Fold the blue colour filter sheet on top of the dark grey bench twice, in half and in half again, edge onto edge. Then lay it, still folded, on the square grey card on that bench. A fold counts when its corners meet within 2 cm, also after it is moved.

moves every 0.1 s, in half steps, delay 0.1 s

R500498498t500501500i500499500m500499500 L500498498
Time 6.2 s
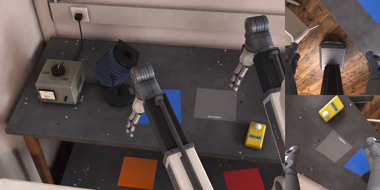C547 R582797545500600501418501442126t500425646i512574647m488574647e586747521 L484815509500600500582500558126t500575645i512426647m488426647e494761486

R492502500500496500500t500509500i500491500m500491500 L492494492500498500500
R479510505502492501500t500512500i500488500m500488500 L477488483500494500500
R456524513503486503500t500511499i500489499m500489499 L452480471500488500500
R435538520503478505500t500508499i500490499m500490499 L426472458500482500500
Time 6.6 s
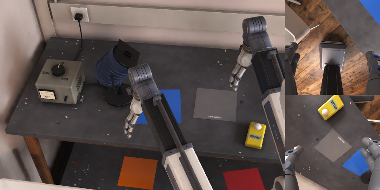C547 R577800546499600502421500438108t500437646i512562647m488562647e583750522 L480814506500600500579500561126t500575645i512426647m488426647e490759484

R420548526504472507500t500506500i500489500m500489500 L409466448500480500500
R416550527506470507500t500506500i500488500m500488500 L406462445500478500500
R414550527506470507500t500506500i500488500m500488500 L410464446500478502500
R416550527504470509500t500507500i500495500m500495500 L416466451500480502500
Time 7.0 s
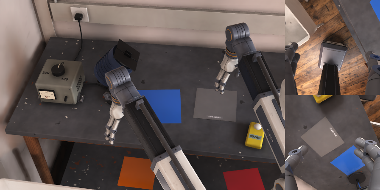C547 R560811552494600504436499423086t500445646i512548647m488548647e571758527 L461807495500600500569500572126t500575645i512426647m488426647e474754475

R416550529504470509500t500508500i500496500m500496500 L433472461500484500500
R416550529504470509500t500508500 L454480472500490500500
R416550529504470507500i500491500m500491500 L478490485
R418550528502470510500t500501500i500499500m500499500 L492494492
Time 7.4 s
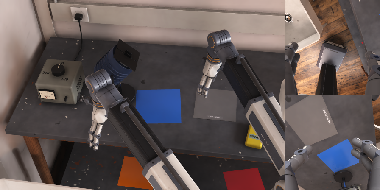C547 R542822559488599504454498411073t500453646i512543647m488543647e559767533 L450803489500600501563499578126t500575645i512426647m488426647e465750470

R416550527502470510500t500501500i500498500m500498500
R416550527502470510500t500501500i500503500m500503500
R416550529502470508500 L502498500500498500500
R417550531500470508500t500501500
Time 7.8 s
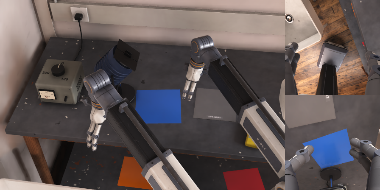C547 R525833565482598502474497403072t500454646i512543647m488543647e547776541 L450803489500600500563500578126t500575645i512426647m488426647e465750470

R420548528500472510500
R426544524500474508500
R441534519499480506500
R460522514501486504500
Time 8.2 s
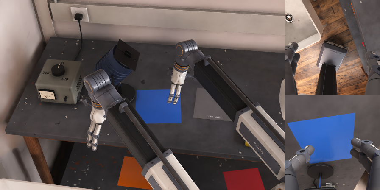C547 R509842571477597497493495400072t500454646i512544647m488544647e535785550 L450803489500600500562500578126t500575645i512426647m488426647e465750470

R481510505501492504500
R494502499
hold
R502496500 L501498498
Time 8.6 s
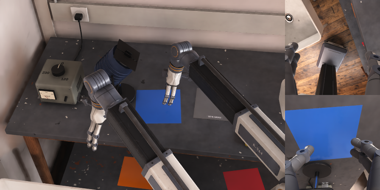C547 R506844571476597496497495400072t500454646i512544647m488544647e534787551 L450803489500600500562500578126t500575645i512426647m488426647e465750470

hold
hold
hold
R501494498 L501496498
R503494497
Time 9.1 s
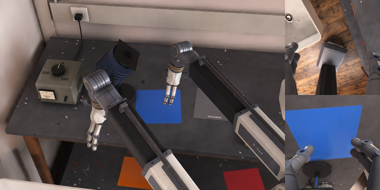C547 R506844572476597496496495400072t500454646i512544647m488544647e534786551 L450803489500600500562500578126t500575645i512426647m488426647e465750470

L503494495
R501496498
L501496498
R500500498
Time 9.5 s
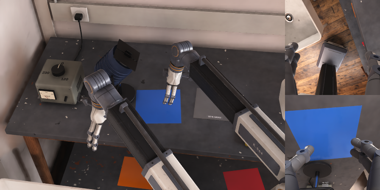C547 R506843571476597496496495400072t500454646i512544647m488544647e534786551 L450803489500600500562500578126t500575645i512426647m488426647e465750470

R500512500499500504500
R499526504500500510500 L501498498
R499542506499500513500
R499550504499498513500
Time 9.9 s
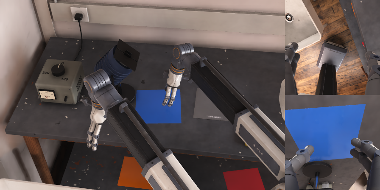C547 R506849572471596496497495400072t500454646i512544647m488544647e536791552 L450803489500600500562500578126t500575645i512426647m488426647e465750470

R499552502
R500548500499500506500
R500538500
R502530500
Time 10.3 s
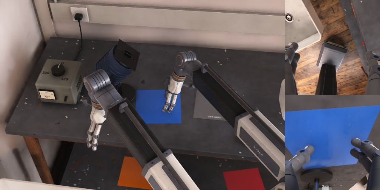C547 R506859573466594495498494400072t500454646i512544647m488544647e538801553 L450803489500600500562500578126t500575645i512426647m488426647e465750470

R500518498
R500512498
hold
hold
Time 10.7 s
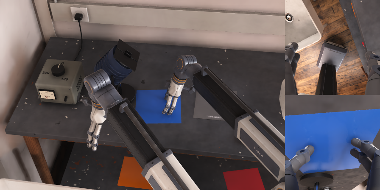C547 R505862573466594496497495400071t500455645i512544647m488544647e538803553 L450803489500600500562500578126t500575645i512426647m488426647e465750470

hold
R500502490498502500500
R497500480498504500500
R495500464498508500500
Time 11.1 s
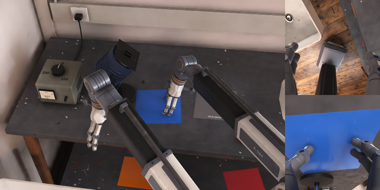C547 R505862572465594497496495400073t500453645i512544647m488544647e538803551 L450803489500600500562500578126t500575645i512426647m488426647e465750470

R494500450498512500500t500502500
R493500438498514499500t500503500
R492500432498516499500
R491500430498516500500t500503500
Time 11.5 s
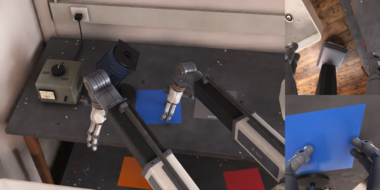C547 R503862561466594500487495401073t500453645i512544647m488544647e538803539 L450803489500600500562500578126t500575645i512426647m488426647e465750470

R493500430498516500500t500504500
R493500432498514500500
R493500432498514499500
R497500431498514499500t500503501
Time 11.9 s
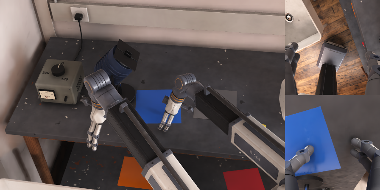C547 R502862548466594504476495403072t500455645i512544647m488544647e537803524 L450803489500600500562500578126t500575645i512426647m488426647e465750470

R502500432498512500500
R516500438498508500500
R532500447
R550500459
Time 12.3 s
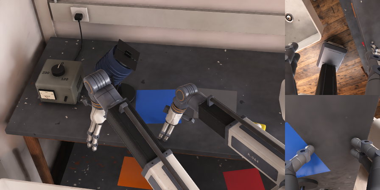C547 R504862536466594506471496404071t500456646i512544647m488544647e541803512 L450803489500600500562500578126t500575645i512426647m488426647e465750470

R558500469t500502500
R565500478
R566500484
R561500487
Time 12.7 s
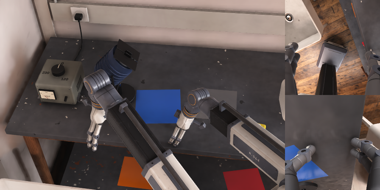C547 R516862531466594506471495404069t500457646i512544647m488544647e552803506 L450803489500600500562500578126t500575645i512426647m488426647e465750470

R553500489t500499499
R539500490
R525500494t500498500
R512498497t500498500
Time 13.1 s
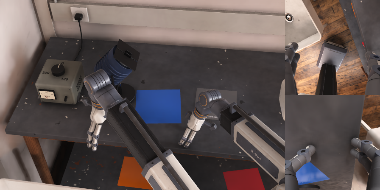C547 R524862530466594505471495405070t500457645i512544647m488544647e558803504 L450803489500600500562500578126t500575645i512426647m488426647e465750470

R504496499500502500500t500498500
R500482498503502497500t500498500
R496466491509500494500
R484454477520498481500
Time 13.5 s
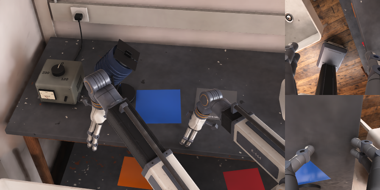C547 R525859529468594508470498405072t500455645i512544647m488544647e558800502 L450803489500600500562500578126t500575645i512426647m488426647e465750470

R472454464530498470500t500505500i500496500m500496500
R464464455537500464500t500512500i500488500m500488500
R464476453540502463500t500512500i500488500m500488500
R466486453540504463500t500512500i500488500m500488500
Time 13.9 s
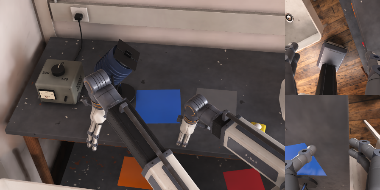C547 R518852522490595531473527408054t500464645i512535647m488535647e543794485 L450803489500600500562500578126t500575645i512426647m488426647e465750470

R465492451541506465500t500504500i500497500m500497500
R467498450544506469500t500514497i500489498m500489498
R471502448547506472500t500502500i500499500m500499500
R476510444550506475500t500512497i500490498m500490498
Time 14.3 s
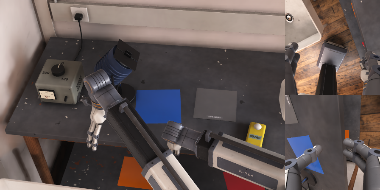C547 R512851512512580558479559422034t500475644i512526646m488526646e527800465 L450803489500600500562500578126t500575645i512426647m488426647e465750470

R480520445551504481500t500498501i500501500m500501500
R488536458548502486500t500507499i500494499m500494499
R496548474541500490500t500495502i500503501m500503501
R500544492525500494500i500502501m500502501
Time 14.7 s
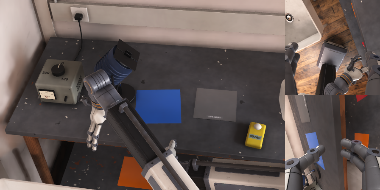C547 R509858504521555581486584447027t500478644i512523645m488523645e520818448 L450803489500600500562500578126t500575645i512426647m488426647e465750470

R502528501512500497500
R503512503504500499500
hold
hold
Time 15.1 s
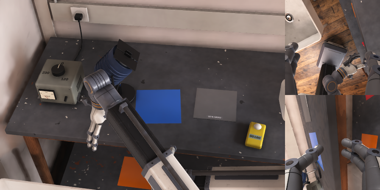C547 R509862504522550584487587452035t500473645i512525646m488525646e519824447 L450803489500600500562500578126t500575645i512426647m488426647e465750470

hold
R502480501492500502500t500497500i500504500m500504500
R501460506483500504500
R499436523469498508500t500497500i500503500m500503500
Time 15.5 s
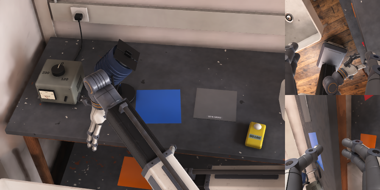C547 R509858504521555581486584447039t500471646i512528646m488528646e520818448 L450803489500600500562500578126t500575645i512426647m488426647e465750470

R496422542455494511500
R494428567448490513500
R490446587445488511500
R490466601449486510500
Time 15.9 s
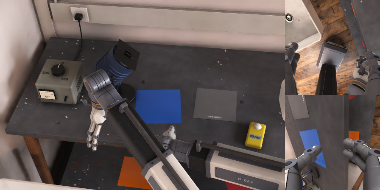C547 R507845517512581558484559421042t500470646i512529646m488529646e523796469 L450803489500600500562499578126t500575645i512426647m488426647e465750470

R493480605453484510500
R497494606459486508500
R502502607460488506500
R507508605464490505500
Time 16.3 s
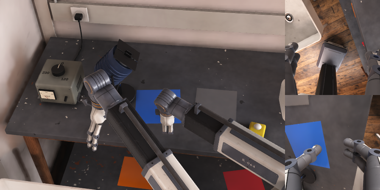C547 R506844538503595530490531405042t500470646i512529646m488529646e523788502 L450803489500600500562499578126t500575645i512426647m488426647e465750470

R513514602467490502500
R516524599469492501500
R515532595474494502500
R516544581478496501500
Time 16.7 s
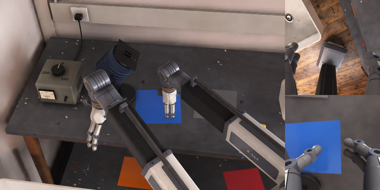C547 R509849559501600508496508400042t500470646i512529646m488529646e524789533 L450803489500600500562500578126t500575645i512426647m488426647e465750470

R513554563484496500500
R508554539490498500500
R505548521494498501500
R504532507
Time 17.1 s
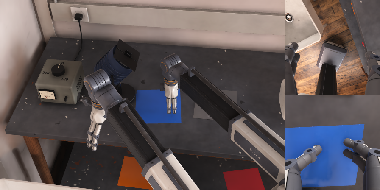C547 R511860569500600499498499400042t500470646i512529646m488529646e525799548 L450803489500600500562500578126t500575645i512426647m488426647e465750470

R502520501
R500508498
hold
hold
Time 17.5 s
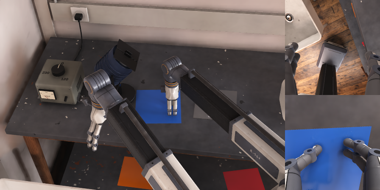C547 R511862569500600499498499400041t500470645i512529646m488529646e525801548 L450803489500600500562500578126t500575645i512426647m488426647e465750470

R500504492498502500500t500497500i500502500m500502500
R499502486498504500500t500497501
R496502476498506499500
R494502468498508499500
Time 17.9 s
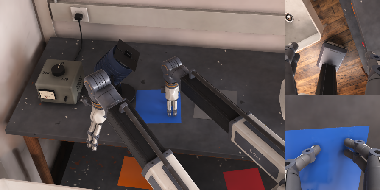C547 R511862567500600499495499400048t500465646i512530646m488530646e525801546 L450803489500600500562500578126t500575645i512426647m488426647e465750470

R495504462498510500500
R495504462498510500500t500504500
R496504466498508499500
R496504474496506499500t500505499
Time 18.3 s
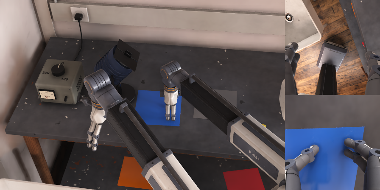C547 R509862561500600500489500401049t500465646i512531646m488531646e524801540 L450803489500600500562500578126t500575645i512426647m488426647e465750470

R498502484496504501500t500506499
Rt500506499
R501502494t500506499
Rt500505500
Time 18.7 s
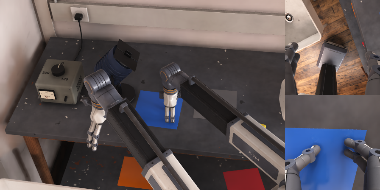C547 R509862559500600499487499401045t500468645i512531646m488531646e524801539 L450803489500600500562500578126t500575645i512426647m488426647e465750470

R501502496
hold
R501502496
R499502488
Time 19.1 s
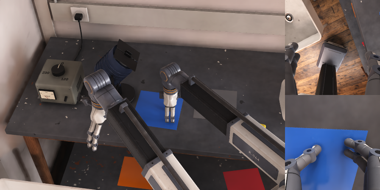C547 R509862559500600499487499401044t500469645i512531646m488531646e524801539 L450803489500600500562500578126t500575645i512426647m488426647e465750470

R499502478498498499500
R495502462498494499500
R492502450498492500500t500502500
R491502445498492500500
